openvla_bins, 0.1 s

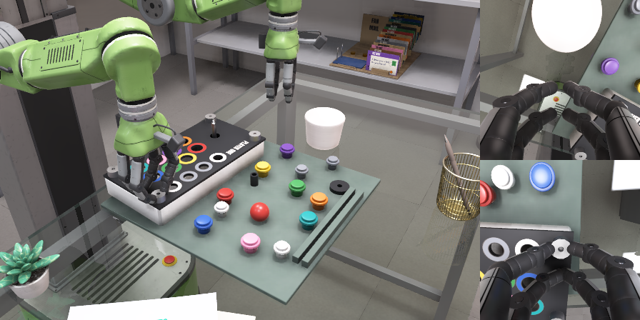R -156 51 807, 2 83 55, -59 46 -67, 11, tips 19 -12 145, 18 15 146, -18 5 147, -18 -2 144. L 91 -147 1020, 2 84 55, -22 54 -81, 5, tips 19 11 147, 18 -11 147, -18 -11 147, -18 11 146. Base. Camera 551, -2 -84 -55

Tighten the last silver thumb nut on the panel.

128 128 128 128 129 129 22 128 125 129 128 132 129 128 134 130 128 123 130 128 128 128 128 128 128 10 128 128 128 128 128 128 128 128 128 128 128 128 128 128 128
